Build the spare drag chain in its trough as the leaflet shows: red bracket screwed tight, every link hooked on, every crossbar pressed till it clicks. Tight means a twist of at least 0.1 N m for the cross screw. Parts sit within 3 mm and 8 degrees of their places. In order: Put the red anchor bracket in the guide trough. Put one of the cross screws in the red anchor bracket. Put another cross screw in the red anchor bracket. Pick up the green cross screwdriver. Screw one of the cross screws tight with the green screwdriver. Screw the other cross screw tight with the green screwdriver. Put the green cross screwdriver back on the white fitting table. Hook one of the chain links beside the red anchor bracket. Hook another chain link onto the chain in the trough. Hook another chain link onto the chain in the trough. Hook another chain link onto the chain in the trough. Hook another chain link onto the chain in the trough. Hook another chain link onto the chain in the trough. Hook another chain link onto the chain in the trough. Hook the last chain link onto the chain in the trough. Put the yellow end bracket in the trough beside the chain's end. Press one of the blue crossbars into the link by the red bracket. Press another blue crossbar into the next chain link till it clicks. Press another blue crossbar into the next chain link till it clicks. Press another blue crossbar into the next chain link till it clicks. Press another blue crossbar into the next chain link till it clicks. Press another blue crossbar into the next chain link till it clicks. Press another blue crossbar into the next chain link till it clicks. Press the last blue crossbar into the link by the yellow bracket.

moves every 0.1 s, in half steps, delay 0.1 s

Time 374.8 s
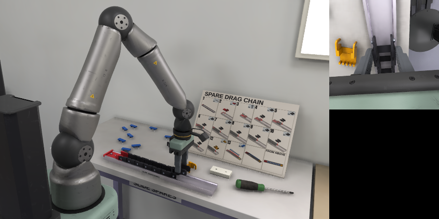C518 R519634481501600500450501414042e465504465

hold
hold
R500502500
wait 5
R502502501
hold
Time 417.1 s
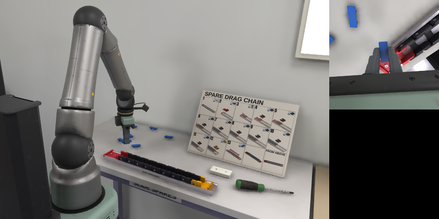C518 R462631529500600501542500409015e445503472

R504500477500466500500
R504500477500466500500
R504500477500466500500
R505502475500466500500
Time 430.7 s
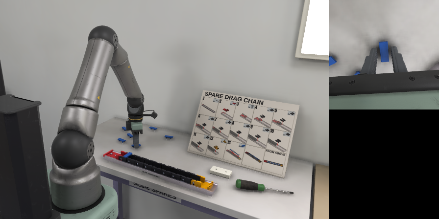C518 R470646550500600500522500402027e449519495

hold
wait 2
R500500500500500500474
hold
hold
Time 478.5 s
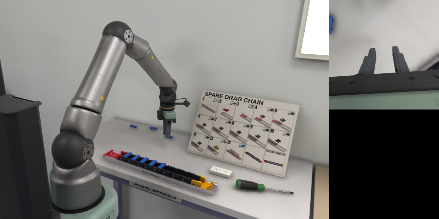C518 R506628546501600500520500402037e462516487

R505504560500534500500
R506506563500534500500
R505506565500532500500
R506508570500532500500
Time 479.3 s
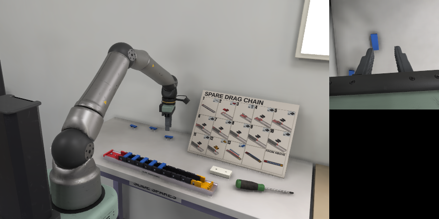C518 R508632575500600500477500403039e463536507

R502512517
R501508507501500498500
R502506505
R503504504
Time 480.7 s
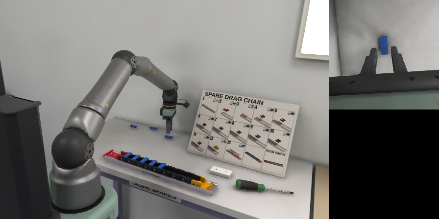C518 R509640577501600500477500403026e465542510

R500534500
R500526500
R500514500
R500506500
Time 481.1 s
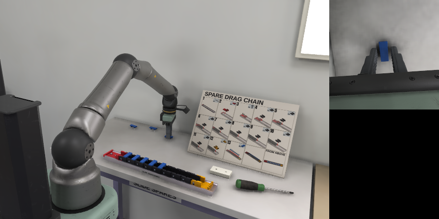C518 R509645577501600500477500403026e465544511

R500504500
R500504500
R500504500
hold
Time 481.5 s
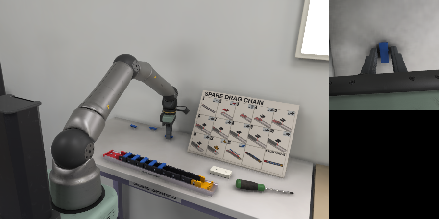C518 R509646577501600500477500403026e465545511

hold
hold
R500500500500500500474
hold
hold
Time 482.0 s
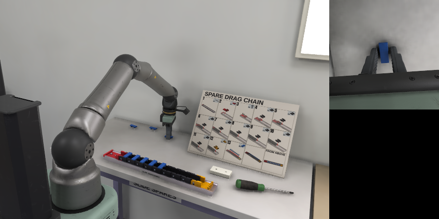C518 R509646578501600500477500403015e465545511

hold
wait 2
R499490497
R499478493
R501462478
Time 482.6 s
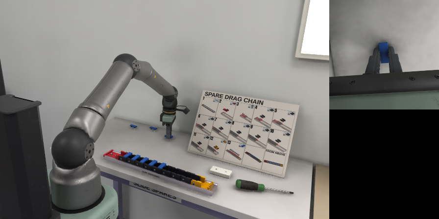C518 R509644577501600500477501403015e465543510

R500454459500498500500
R500454438499488502500
R500460422499476502500
R503472417500470500500
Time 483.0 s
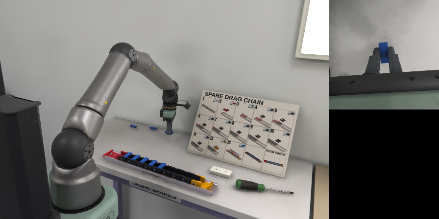C518 R509635564501600501486501401015e464529501

R504480420500466500500
R501490429497466501500
R501494434497466501500
R500496438500466500500
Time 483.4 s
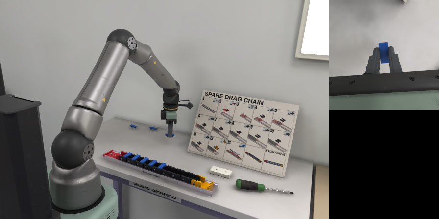C518 R509632546500600500516500401015e465520491

R500496443500468500500
R499498444500468500500
R498500446500466500500
R501500445500466500500
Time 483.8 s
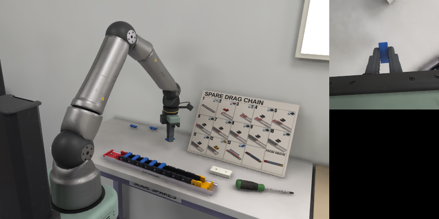C518 R509631533501600501540501408015e466514482

R502500444497468501500
R501500441497468501500
R499500440500466500500
R498500439500466500500
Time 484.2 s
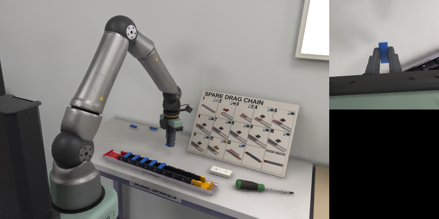C518 R510631520500600501562500422015e467509474

R500502436500468500500
R501504434500468500500
R501504429499468502500
R500506422499468502500
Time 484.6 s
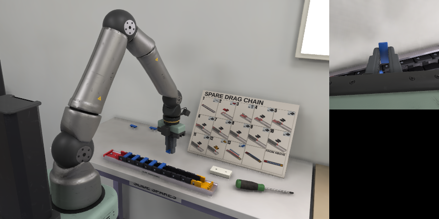C518 R510632507500600501578501437015e468505465

R501506416500472500500
R503510421498484499500
R502514435498494499500
R502514460
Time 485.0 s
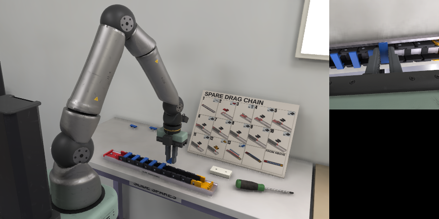C518 R510635489500600501586500449015e468503458

R500512479
R499508493
R500504496
R500502496
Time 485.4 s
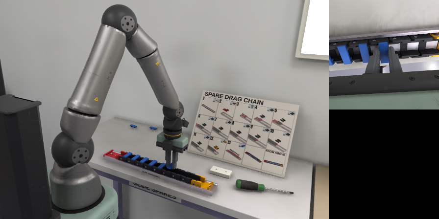C518 R510636487500600500586500449015e469503457

R499504497
hold
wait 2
R501500498
hold
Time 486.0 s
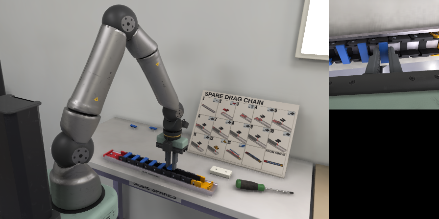C518 R510637487500600500586500449015e469503457

R501500498
R503502499
R502504501
R500504500
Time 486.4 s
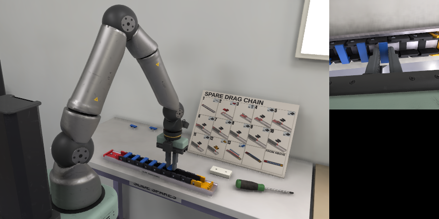C518 R511637487500600500586500449015e470504458

R498504499
R499506497
R500506500
R500504500
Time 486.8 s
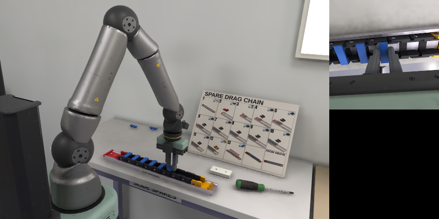C518 R510638486500600500586500449015e470504458

R500504500
R500506500
R500506500
R500508500
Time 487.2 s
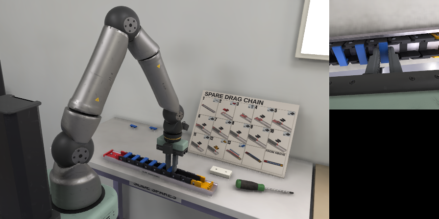C518 R510639486500600500586500449015e471504458

R500510500
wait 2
R500512500
hold
R500514500
R499516502
R499518502
hold
R500520500
R500522500
hold
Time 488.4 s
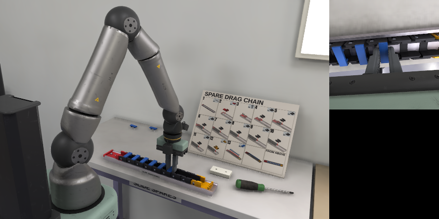C518 R510639486500600501586500449015e471504458

R502500501
R500500500
hold
hold
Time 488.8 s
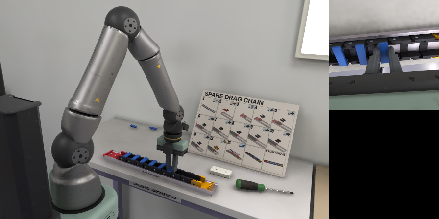C518 R510639486500600500586500449015e471504458

hold
hold
R499502502500500500515
R499502502500500500511
hold
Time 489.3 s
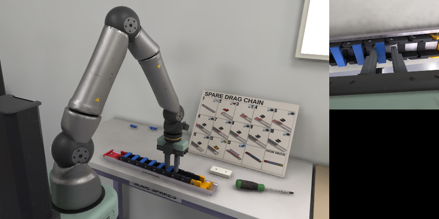C518 R511639486500600500586500449026e471504458

R497500501
hold
hold
hold
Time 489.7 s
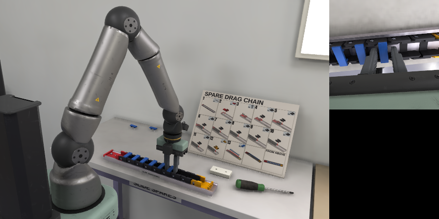C518 R510639486500600500586500449026e471504458

hold
R498490503
R496480511
R488472530
R478470552
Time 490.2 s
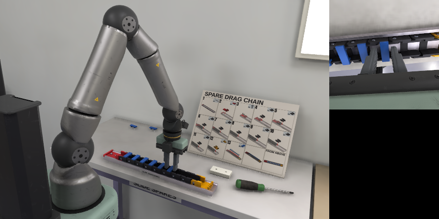C518 R510636488500600500586500449026e468503458

R468474574500498500500
R465482586500496500500
R464488588500488500500
R465488586502478501500
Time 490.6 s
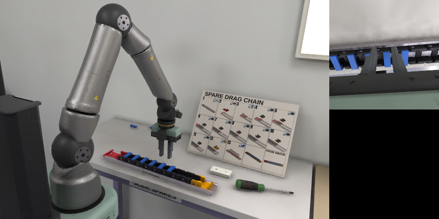C518 R503631505500600500587500451026e464503463

R464492588502472501500
R465496591500468500504
R466498589500464500500
R466498584500464500500
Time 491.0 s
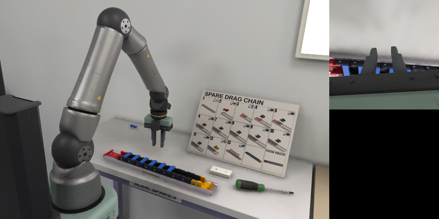C518 R495629525500600500596500472030e463507471

R471500580500464500500
R475502578502464501500
R475502573502464501500
R471500571500464500500
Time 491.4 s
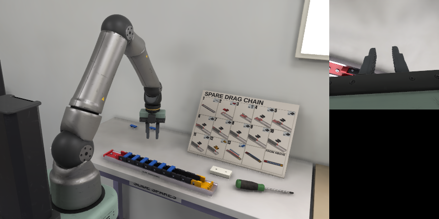C518 R489629542499600500600501500030e465512480

R471500571500464500500
R472500569500464500505
R472500569501464498500
R470500570502466501500
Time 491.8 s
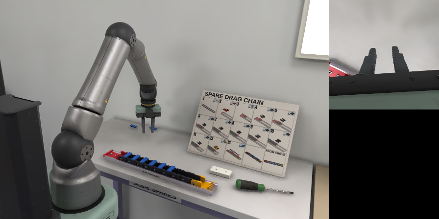C518 R482629560500600500595500531035e465518489

R469500572502466501500
R469502575500464500500
R466502577500464500500
R465502583502464501503
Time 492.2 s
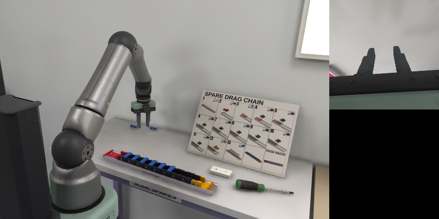C518 R476629574499600500585501553035e465527498

R464502585503466499500
R463506587501468498496
R462506589500470500500
R463508590500476500500
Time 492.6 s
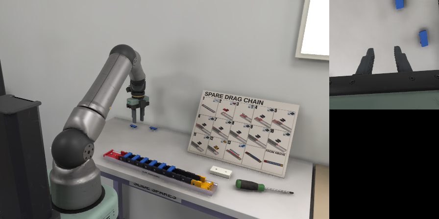C518 R467630593499600500569501573034e462542511

R470514582501486498500
R477518570
R486518545
R494514519
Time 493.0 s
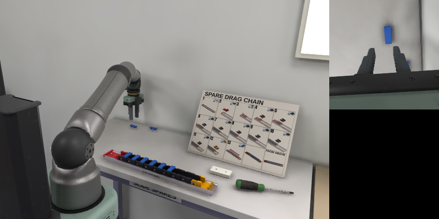C518 R461634611500600499562501579034e455562522

R498508508
R501504507502500501500
R500504504
R501502503
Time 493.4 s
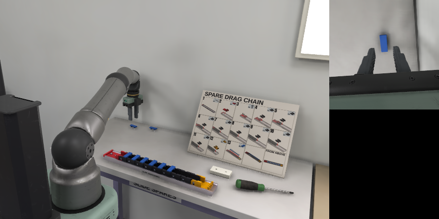C518 R461635612499600500562500579034e455565522

hold
hold
hold
R501506498500500500497
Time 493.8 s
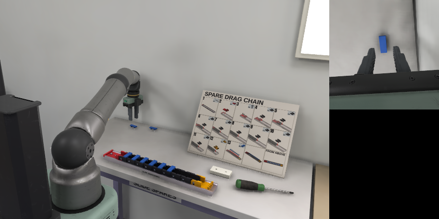C518 R461635612499600500562500579034e455565523

R499516497500500500492
R500524496
R500530496
R502532497
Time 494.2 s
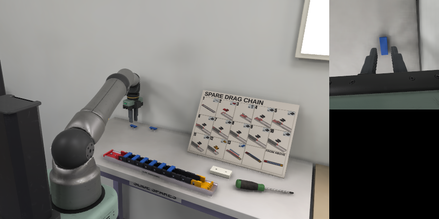C518 R461640611499600500562500579026e455565522

R503530499
R500522500
R498514499
R498508499
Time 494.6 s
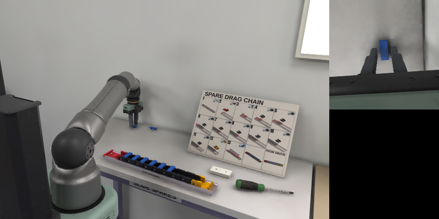C518 R461645611499600500562500579026e456567523

R500504500
R502504501
R500504500
hold
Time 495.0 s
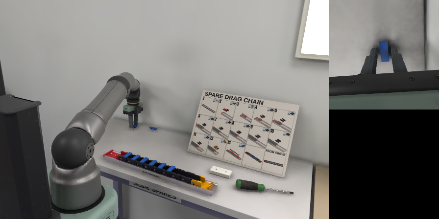C518 R461646611499600500562500579026e456568523

hold
hold
R500500500500500500474
hold
hold
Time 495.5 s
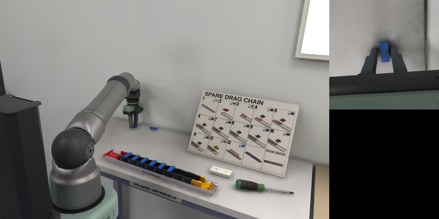C518 R461646611499600500562500579015e456568523

hold
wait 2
R503490499
R506478494
R511466476
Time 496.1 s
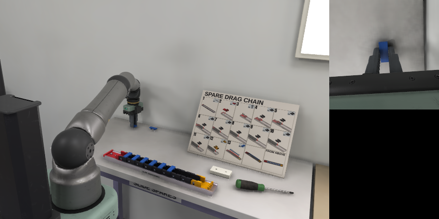C518 R461644610499600500562500579015e456565522

R517460457500502500500
R524462440500506500500
R532470426499510502500
R537478418499516502500
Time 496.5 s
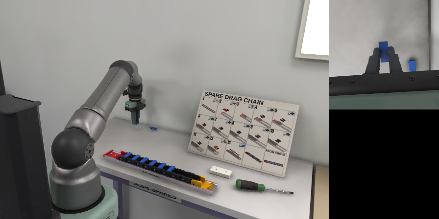C518 R467636598499600501565500576015e462546513

R538480416500522500500
R536484415498526499500
R537486413497530501500
R538490416497532501500
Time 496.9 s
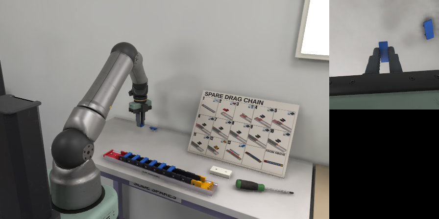C518 R475632579499600501579500562015e466530500

R535490421500532500500
R535494426500534500500
R537498427498534499500
R538502425497534501500
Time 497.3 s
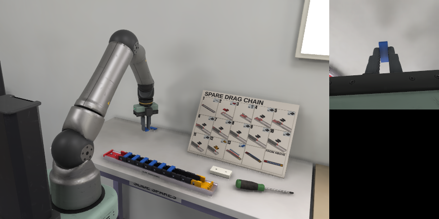C518 R484631560500600500593500536015e467520490

R534502423499534502500
R535502426500534500500
R533500429500534500500
R533498429500534500500
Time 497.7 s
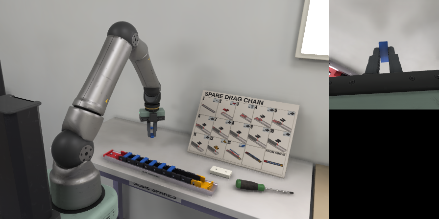C518 R491632545499600501599500514015e467514481

R533498429498534499500
R533498429498534499500
R533498425500534500500
R534500418500534500500
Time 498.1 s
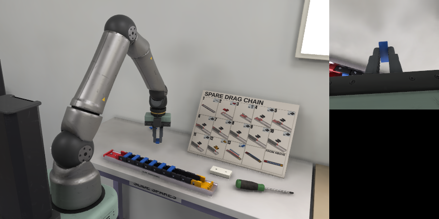C518 R498631529500600501599500487015e467509473

R535502417499532502500
R540502417499532502500
R542502418500530500500
R539502419498528499500
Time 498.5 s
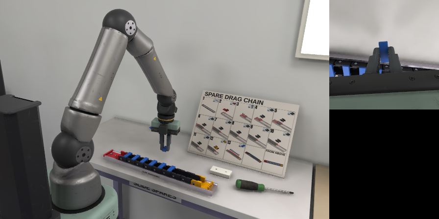C518 R506632510500600501593501463015e468505465

R534502418498524499500
R533504417500518500500
R533508417500512500500
R531512425
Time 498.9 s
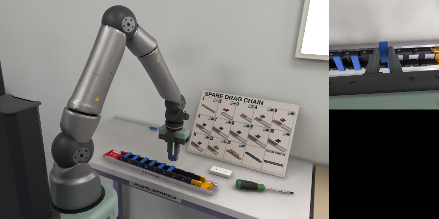C518 R514633492500600501587501450015e469503458

R525514439
R518514460
R511512481
R505508491
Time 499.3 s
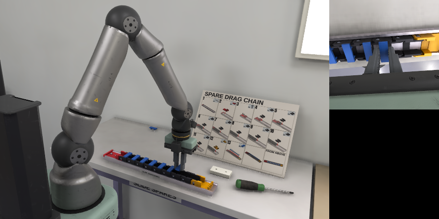C518 R518636483500600501587500450015e473504455

R503504495
R504502497
R504500497
R501500498
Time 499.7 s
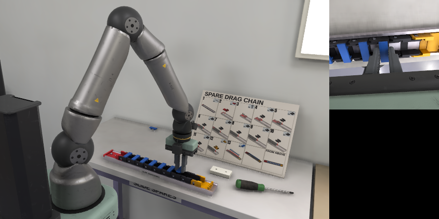C518 R519636482500600501587500450015e473504455

hold
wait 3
R503500499
hold
R501502498
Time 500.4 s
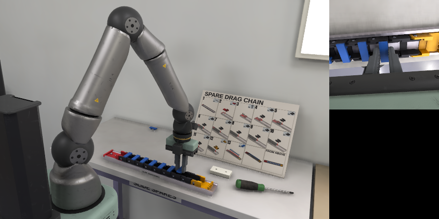C518 R519636481500600501587500450015e473504455

R500504500
R500506500
R500506500
R501506498
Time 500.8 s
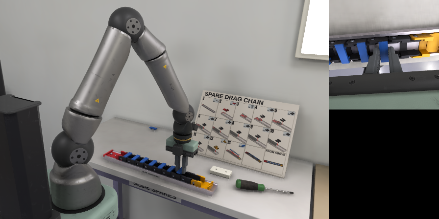C518 R519638481500600501587500450015e474505456

R501506498
R501506498
R500506500
hold
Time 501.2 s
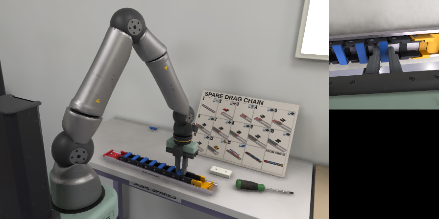C518 R519639481500600501587500450015e475505456

R500506500
R500508500
R500510500
hold
R500512500
R500514500
hold
R500516500
R500518500
hold
R500520500
hold
R500522500
hold
R502500501
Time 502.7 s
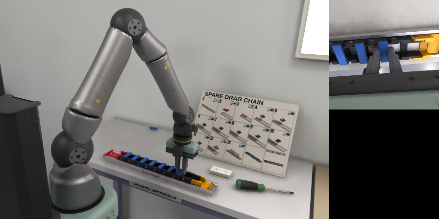C518 R519639481500600501587500450015e475505456

hold
R500502500
hold
hold
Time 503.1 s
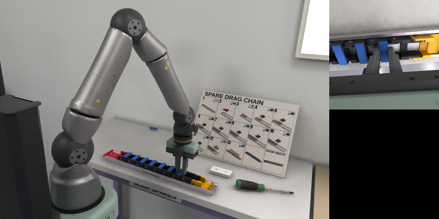C518 R519639481500600501587500450015e475505456

hold
R499502502500500500515
R499502502500502500511
hold
hold
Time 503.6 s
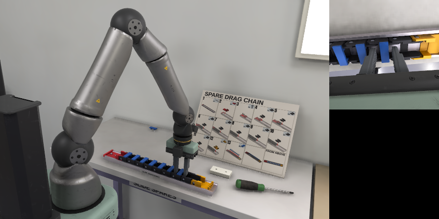C518 R519639481500600500586500449026e475505456

hold
hold
R498490503
R496480511
R492474530
